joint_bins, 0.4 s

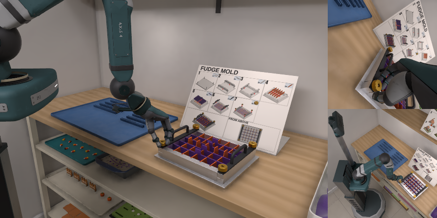R joints -14 46 133 -41 -30, 487 102 915, 20 -26 -94, 79 61 0, 20, tips 15 30 125, 24 71 126, 6 60 127. Torso joints 780. Base. Camera 437 -696 1309, 6 94 -33, 100 -7 0

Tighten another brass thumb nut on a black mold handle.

128 128 128 128 128 113 128 124 128 128 135 127 128 139 126 128 128 128 128
